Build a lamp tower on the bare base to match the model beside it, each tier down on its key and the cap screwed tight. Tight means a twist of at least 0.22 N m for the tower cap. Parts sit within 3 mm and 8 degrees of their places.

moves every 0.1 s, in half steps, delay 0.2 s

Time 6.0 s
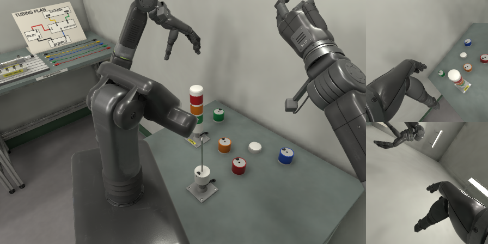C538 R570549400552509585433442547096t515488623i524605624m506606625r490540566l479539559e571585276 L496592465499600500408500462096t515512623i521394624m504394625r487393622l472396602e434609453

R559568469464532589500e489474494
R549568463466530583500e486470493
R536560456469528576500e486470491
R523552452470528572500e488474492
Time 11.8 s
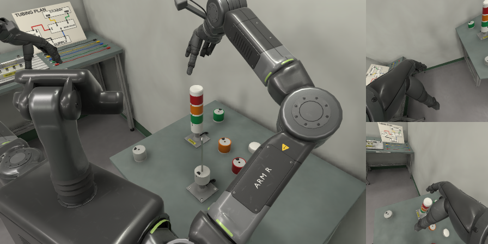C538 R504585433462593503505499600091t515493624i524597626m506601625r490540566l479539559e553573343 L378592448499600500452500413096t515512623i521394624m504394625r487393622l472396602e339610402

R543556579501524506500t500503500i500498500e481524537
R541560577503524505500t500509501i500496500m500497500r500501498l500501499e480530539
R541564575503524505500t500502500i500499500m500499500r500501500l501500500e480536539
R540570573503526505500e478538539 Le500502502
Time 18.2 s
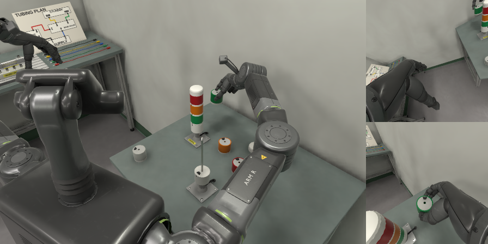C538 R528633465446583512520499598044t515517624i524576625m506576625r490541557l478541551e554605357 L378592449499600500452500413096t515512623i521394624m504394625r487393622l472396602e339610402

R479450423498460500500
R481452420500460500500e521484475
R479456419500460500500e521486475
R476458415498460500500e518488478
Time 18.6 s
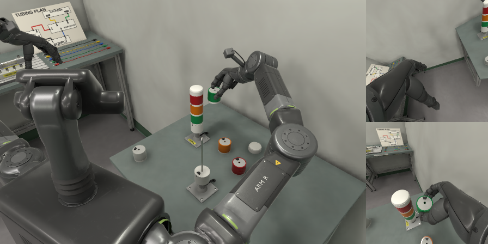C538 R524623450445583497492499600044t515517624i524576625m506576625r490543556l478542551e559603352 L378592449499600500452500413096t515512623i521394624m504394625r487393622l472396602e339610402

R476466417498460500500e516496480
R478462417498460500500e512492481
R477470413498460500500e514496481
R475470411498460500500e514496481
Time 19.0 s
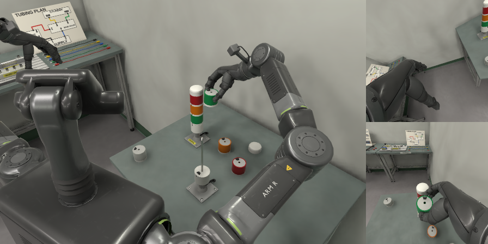C538 R520615433448583482465499594044t515517624i524576625m506576625r490543556l478541551e563601347 L378592449499600500452500413096t515512623i521394624m504394625r487393622l472396602e339610402

R475478411498460500500e513502483
R475480411498460500500e513502483
R473484414498462500500e512502481
R476492417498466500500
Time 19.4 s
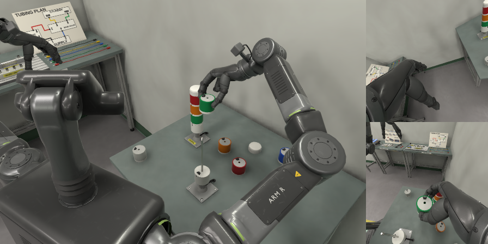C538 R515609415455583468441499580044t515517624i524576625m506576625r490543556l478541551e566600342 L378592449499600500452500412096t515512623i521394624m504394625r487393622l472396602e338610401

R480494435498472500500
R488498453498480500500
R493500475498488500500
hold
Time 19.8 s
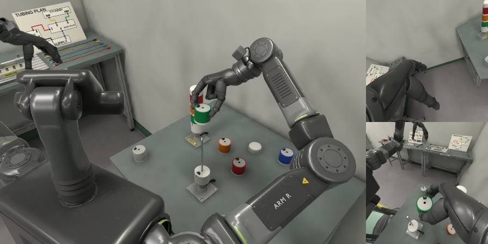C538 R511608400463583459424499565043t515517624i524576625m506576625r490543556l478541551e568602339 L378592449499600500452500413096t515512623i521394624m504394625r487393622l472396602e339610401

R499498496
hold
hold
R502500471
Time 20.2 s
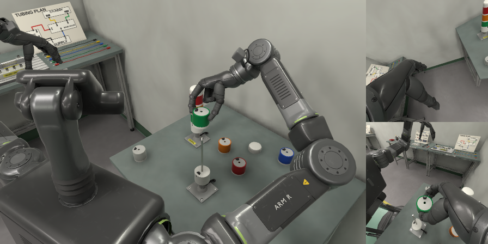C538 R510608398465583457422499563043t515517624i524576625m506576625r490543556l478541551e568602340 L378592449499600500452500413096t515512623i521394624m504394625r487393622l472396602e339610401

R501504447t502511498i499494499
R502506440
R501508455e519504463
R501510475
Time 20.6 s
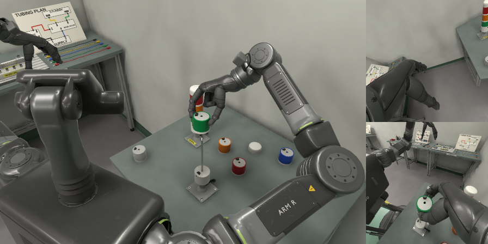C538 R510609391465583457422499563044t516517624i524576625m506576625r490543556l478541551e572604334 L378592449499600500452500413096t515512623i521394624m504394625r487393622l472396602e339610402

R500512490
R500516498
R502518498500498500500
R502524498500486500500
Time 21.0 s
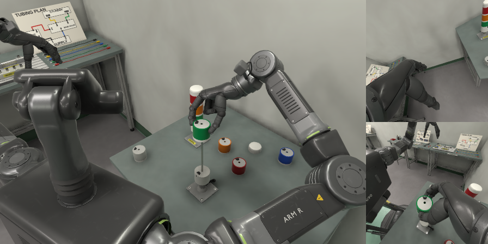C538 R510611388464583457422499563044t516517624i524576625m506576625r490543556l478541551e574605330 L378592449499600500451500413096t515512623i521394624m504394625r487393622l472396602e338609401

R500534498500474500500
R496548499500468500500
R495560497500466500500
R495564495500466500500
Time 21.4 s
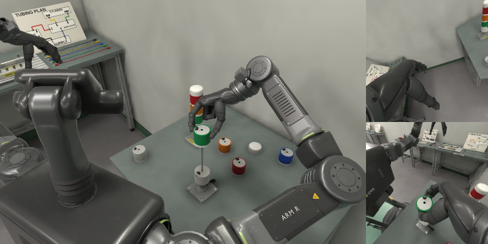C538 R510619388471583452414499551044t516517624i524576625m506575625r490543556l478541551e572609335 L378592449499600500452500413096t515512623i521394624m504394625r487393622l472396602e338609401

R495566495500466500500e484528530
R495566495500466500500e482526530
R495566495500466500500e480530531
R495568495500466500500e478532529
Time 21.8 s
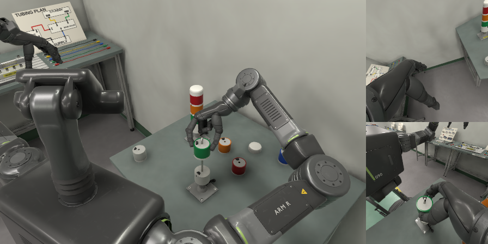C538 R510632388483583447404499529044t515517624i524576625m506575625r490543556l478541551e569615341 L378592449499600500452500412096t515512623i521394624m504394625r487393622l472396602e338610401

R495566495500468500500
R497548495500478500500
R499530494t501509499i500497500m500497499
R499514494t500503500i500499500m500499500
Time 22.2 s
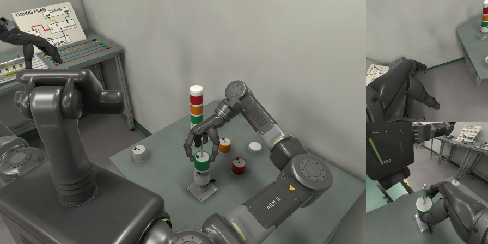C538 R509645388494583444400499509044t515516624i523575625m506575625r490543556l478541551e565621346 L378592449499600500452500413096t515512623i521394624m504394625r487393622l472396602e338610401

R499504494502502500500t500499500i500501500m500501500
Ri500502500m500502500
R501498496500504500500i500501500m500501500
R503498497500516500500t501500500i500501500m500501500
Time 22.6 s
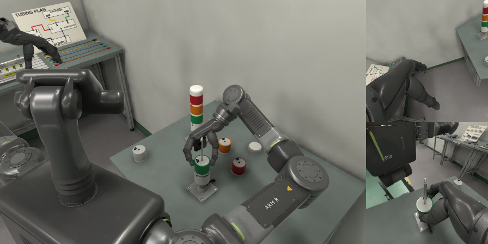C538 R509647388495583445400499508047t515514624i524576625m506576625r490543556l478541551e565622346 L378592449499600500452500413096t515512623i521394624m504394625r487393622l472396602e338610401

R505498497500528500500t501497500i500504500m500504500
R507498496500534500500t500490500i500510500m500511500r500498503l500499504
R507498496500536500500t500490500i500510500m500511500r500499503l500499503
R505498497500538500500t500494500i500507500r500498506l501498506e527496455
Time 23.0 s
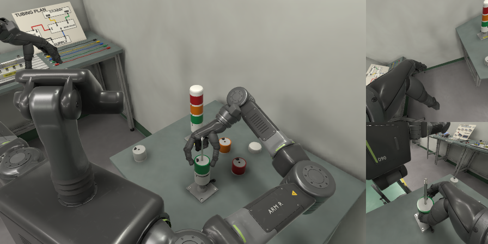C538 R510647387486583446403499524055t515511624i524581625m506581625r490543556l478541552e568623341 L378592449499600500452500413096t515512623i521394624m504394625r487393622l472396602e338610401

R503498495500538500500r500499503l500500503
R503498495500538500500l500500503
R505498495502534500500m501500500r500500502l500500502
R505498497502522500500
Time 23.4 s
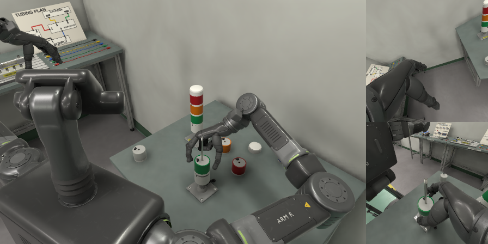C538 R510647387473583451412500548068t515505624i524588625m506588625r490541561l478540557e573623331 L378592449499600500452500413096t515512623i521394624m504394625r487393622l472396602e338610401

R502498498500510502500r500500502
Rr500500502l501500501
Rr500500502
Rr500500502
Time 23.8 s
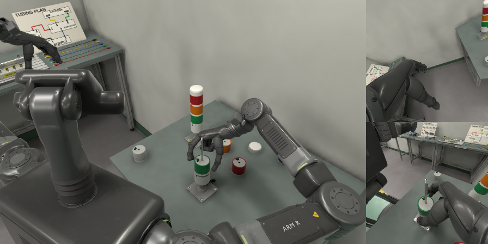C538 R510647387467583455418499557068t515505624i524588625m507588625r490541564l478540558e575623328 L378592449499600500452500413096t515512623i521394624m504394625r487393622l472396602e338610401

Rl500499501
Rr500499501
R502500498
hold
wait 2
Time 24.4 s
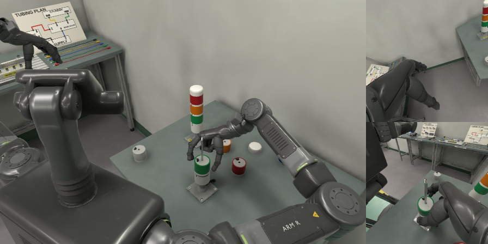C538 R510647387467583455418499557068t515505624i524588625m507588625r490540566l479539560e575623328 L378592449499600500452500413096t515512623i521394624m504394625r487393622l472396602e338610401

Rt500507500i500494500m500494500
Rt500512500i500489500m500489500
Rt500513500i500488500m500488500
Rt500511500i500488500m500488500
Rt500508500i500495500m500495500
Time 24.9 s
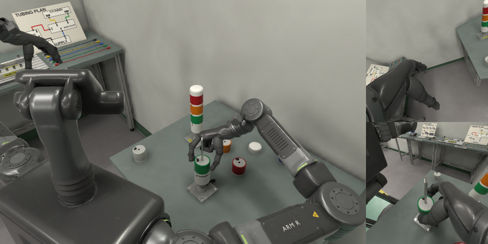C538 R510647387467583455418499557049t515515624i524578625m507579625r490540566l479539560e575623328 L378592449499600500452500413096t515512623i521394624m504394625r487393622l472396602e338610401

R502496498500496500500t500501500i500499500m500499500
R500496498500484500500t500505499i499499499m499498499r500500499l500501498
R498498498500472500500t500510498i499496499m499495498r500500497l501500497
R496498501500462500500i499495499l501501497
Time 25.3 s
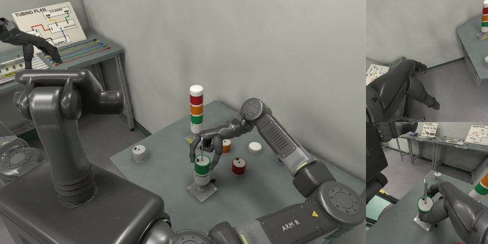C538 R510647387469583453416499554046t515516625i524576626m507577626r490540566l478539559e574623329 L378592449499600500452500413096t515512623i521394624m504394625r487393622l472396602e338610401

R496498501500460500500t501512498i500493499m500493498r500500497l501501497
R496498499502460500500r500500497e473492547
R498498498502462500500l500500498e473490545
R498498498500462500500m500494499r500500497l500500498e471492545
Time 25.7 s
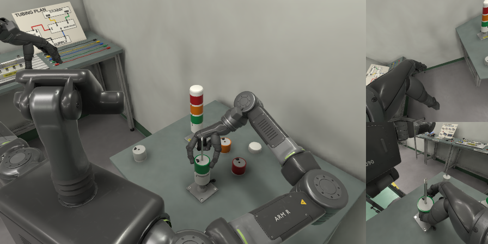C538 R510647387483583447404499529044t515517624i524575625m506576625r490540562l479540556e569623339 L378592449499600500452500413096t515512623i521394624m504394625r487393622l472396602e338610401

R495498497500462500500
R495498497500460500500r500501497l500501498
R495498497500464500500
R497502497500476498500
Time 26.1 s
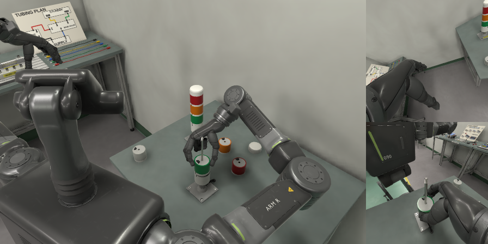C538 R509647388497583445400499503044t515516624i524575625m506576625r490540559l479540553e564622347 L378592449499600500452500413096t515512623i521394624m504394625r487393622l472396602e338610401

R499506496t500512499r500501498l500501498
R501510496
R502510498
R502506498r499502499
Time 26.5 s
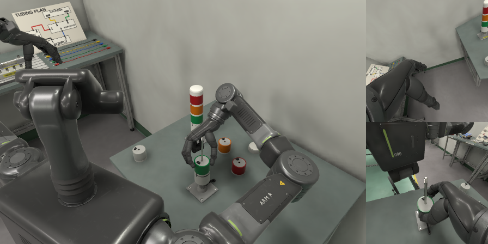C538 R509648387504583444400500492044t515516624i524575625m506576625r490541557l478542551e561622350 L378592449499600500452500413096t515512623i521394624m504394625r487393622l472396602e338610401

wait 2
R502502498t500506500i499497500m500497500
R502500498t499500500i499500500m500500501r501499500
R502498498t500499500i500501500m500501500
Rt500498500i500502500m500502500
R502496498t500498500i500502500
R502492498500502500500t500501500i500500499m500500499
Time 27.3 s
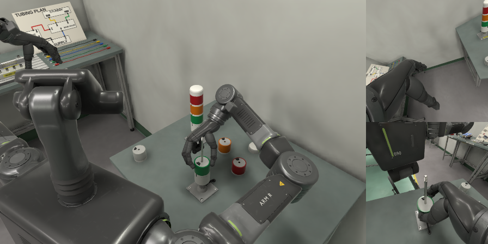C538 R509648388504583444400500492047t516514625i524576625m506577625r491542556l478542551e561623350 L378592449499600500452500413096t515512623i521394624m504394625r487393622l472396602e338610401

R503484503500512500500t500495500i500506500m500505500r500499502l500499501
R504476509500524502500t500498500i500504500m500503500r500498502
R506472517500534502500t500493500i500509501m500508501r499499506l500498505e515484485
R505474523500538500500t499489500i500511500m500511500r499499504l500499504e515482485
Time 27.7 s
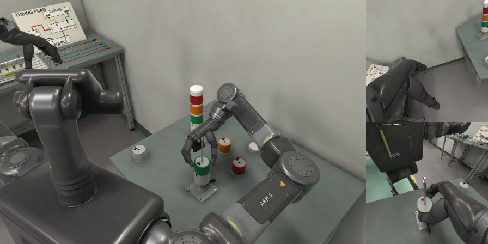C538 R510646389499583444400499500055t516511625i524581625m506581625r491541557l478541551e562622349 L378592449499600500452500413096t515512623i521394624m504394625r487393622l472396602e338610401

R506478529502540500500t499490500r500500503
R505480532502540500500r500500502l501500502
R507482531502540500500r500500502
R507486531504540499500r500500502l500500502
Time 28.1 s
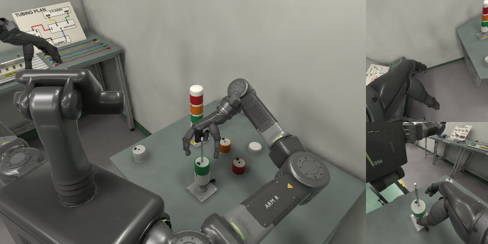C538 R510641395484583447404499527075t515501625i524592625m506592625r490540562l478540556e565619346 L378592449499600500452500413096t515512623i521394624m504394625r487393622l472396602e338610401

R507488531504540499500r500500502l500500502
R507488531504540499500r500500502
R509490531503538497500r500500502l500500502e514488481
R511494530503540497500e514486479
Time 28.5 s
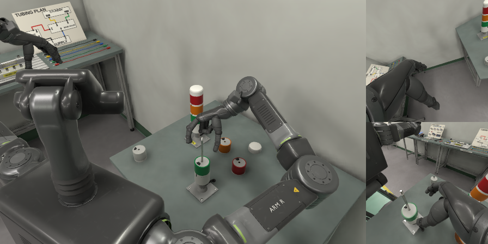C538 R511639402471584454415499553076t515501625i524592625m506592625r490540564l478540558e568618342 L378592449499600500452500413096t515512623i521394624m504394625r487393622l472396602e338610401

R513496530503540497500r500500501l500499501
R514500530503540497500
R516504527503538497500
R518504529503540497500
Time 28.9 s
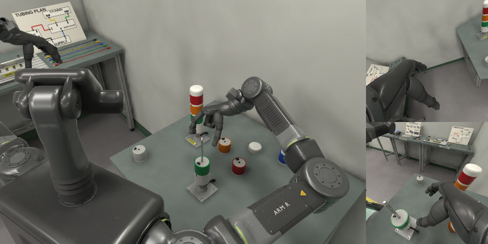C538 R512639409462586465433500574076t515501625i524592625m506592625r490540566l478539559e570616338 L378592449499600500452500413096t515512623i521394624m504394625r487393622l472396602e338609401

R518506527503540497500
R520508524503540495500
R521510522503538495500e513488477
R523512522503540495500e511486477
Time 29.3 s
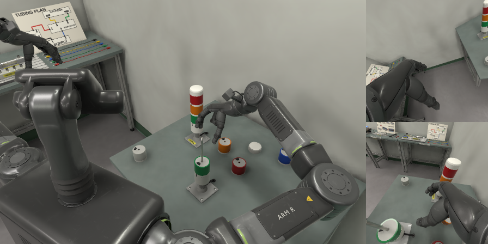C538 R516640416456587478456500590076t515501625i524592625m506592625r490540566l478539559e573615333 L378592449499600500452500413096t515512623i521394624m504394625r487393622l472396602e338609401

R523514520501540496500e510488479
R523514520501540496500e508486482
R522518518501538496500e507488486
R522518518501538496500e503486487
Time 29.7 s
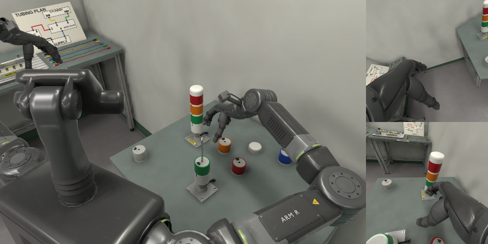C538 R520644421455589492482500598076t515501625i524592625m506592625r490540566l478539559e575613329 L378592449499600500452500413096t515512623i521394624m504394625r487393622l472396602e339610401

R522518518501540496500 Le497498497
R520518516501540496500
R518524517501540496500
R518520519501540496500
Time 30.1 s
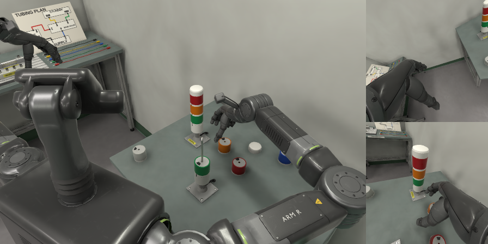C538 R524648425457590504510500600076t515501625i524592625m506592625r490540566l478539559e576611327 L378592448499600500452500413096t515512623i521394624m504394625r487393622l472396602e338610401

R516524517499540496500
R514526516499540496500e491492516
R514526516499540496500e490494521 Le500500500
R512524516499540496500
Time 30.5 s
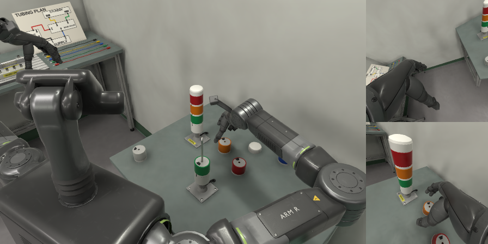C538 R528653430462591516537499593076t515501625i524592625m506592625r490540566l478539559e575609329 L378592449499600500452500413096t515512623i521394624m504394625r487393622l472396602e338610401

R511528514497538497500
R509528514499538496500
R509530512500540498500
R506526509498536498500
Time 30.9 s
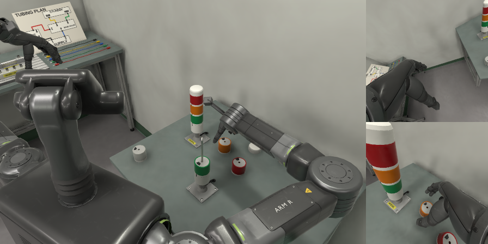C538 R530659434470592524560499580076t515501625i524592625m506592625r490540566l478539559e572610335 L378592449499600500452500413096t515512623i521394624m504394625r487393622l472396602e339610402

R503514505498524498500
hold
R502500498
hold
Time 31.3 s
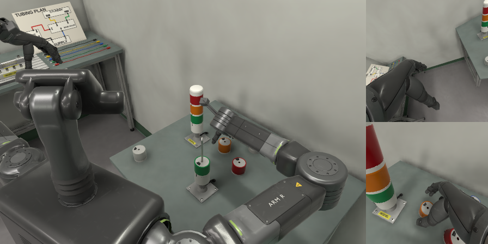C538 R531663436475593528573499568076t515501625i524592625m506592625r490540566l478539559e570612339 L378592449499600500452500413096t515512623i521394624m504394625r487393622l472396602e339610402

hold
R507502492t500499500i500499500m500499500
R514510487t500504500i500497500m500497500r500500499l501500499
R516526486t500501500m500498500r500500501l501500500e508508488
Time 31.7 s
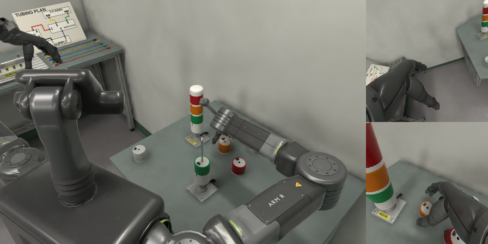C538 R531663435475593528573499568076t515500625i524592625m506592625r490540566l478539559e570612339 L378592449499600500452500413096t515512623i521394624m504394625r487393622l472396602e339610402

R512538489t500503500i500495500m500495500r500500501e505512493
R507538494t500503500r500500501
R503528495t500506500i500494500m500494500
R502514498t500510500i500491500m500490500
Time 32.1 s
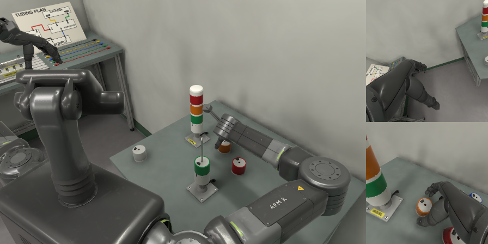C538 R534670433475593528573499568069t515503625i524587625m506587625r490540567l479539559e571615337 L378592449499600500452500413096t515512623i521394624m504394625r487393622l472396602e339610402

R500504498t500510500i500488500m500488500
Rt500510500i500488500m500488500
Rt500510500i500495500m500495500
Rt500499500i499500500m501500500
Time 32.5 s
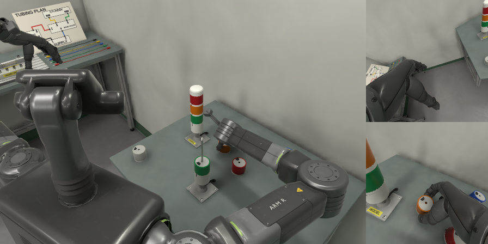C538 R534672433475593528573499568046t515514625i524575625m506575625r490540567l479539559e571616337 L378592449499600500452500413096t515512623i521394624m504394625r487393622l472396602e339610402

Rt501503499i499499499m500499499r500500499
R502496498t501507499i499495500m500496499r500500497l500500498
R502492498500498500500t501511498i500494499m499494498
R502480498500492500500m500495499r500500497l501500497
R502468498500482500500t500513499i500493499m500493499r500500497
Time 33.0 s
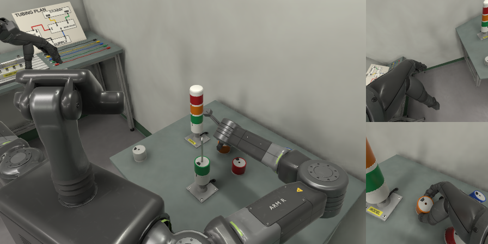C538 R534672433475593527573499568045t515514624i523574625m506574625r490540565l479539558e571616337 L378592449499600500452500413096t515512623i521394624m504394625r487393622l472396602e339610402

R502454498500472500500t500512499r500500497l501501497
R502444498500464500500r500500497
R502436498502460500500r500500497l500500498e510466478
R500434498502460502500t501513498r500500497l500500498
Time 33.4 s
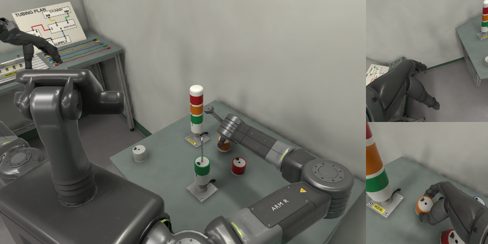C538 R534665433472593523563500578044t515514624i524573625m506573625r490540561l480539555e573612334 L378592449499600500452500413096t515512623i521394624m504394625r487393622l472396602e339610402

R499434496500460502500
R496438493500460500500
R496436493500458500500r500501498l500501499
R498438490500460500500
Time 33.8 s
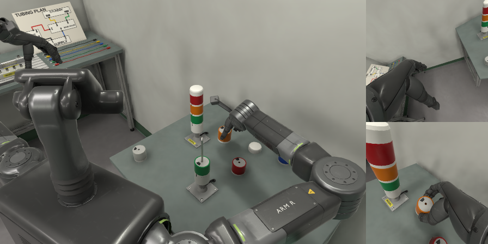C538 R533653433466593515538499592044t515515624i524573626m506573626r491540558l479540553e574607331 L378592449499600500452500413096t515512623i521394624m504394625r487393622l472396602e338610401

R498436490500458500500
R495438487500458500500t501512499r499501499l500501499
R491440486500458500500
R490442484500460500500
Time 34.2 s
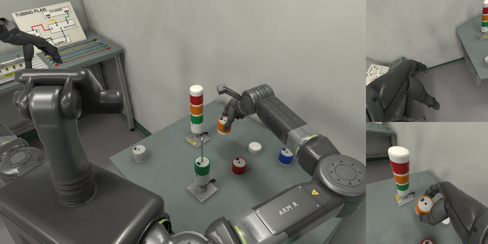C538 R532640431463593504511500599044t515515624i524573626m506573626r491541557l479540552e574605331 L378592449499600500452500413096t515512623i521394624m504394625r487393622l472396602e338610401

R490442482500460500500r500502499e489486517
R490442480500460502500e489484517
R489442476500460500500
R486444470500458500500
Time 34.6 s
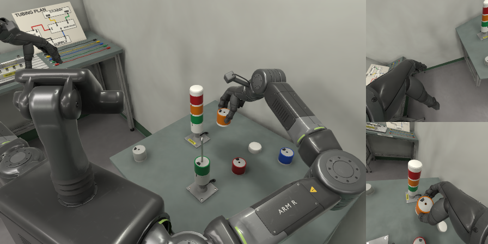C538 R531629428464593494483500598044t515514625i524573625m506573626r490542556l478541551e572603334 L378592449499600500452500413096t515512623i521394624m504394625r487393622l472396602e338610401

R483446467500458500500
R480452463500458500500
R479458459500460500500
R476464456500460500500
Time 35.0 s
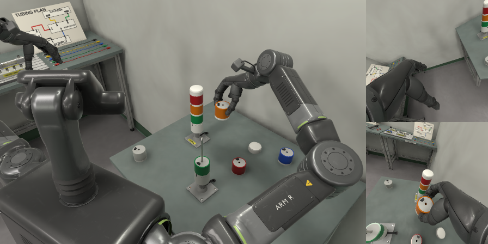C538 R527618422467593484455499589044t515514625i524573625m506573626r490543556l478541551e569600338 L378592449499600500452500413096t515512623i521394624m504394625r487393622l472396602e339610402

R476470454500460500500
R475474452500460500500e491490508
R475478448498460500500e493490508
R472482447498460500500e493494508
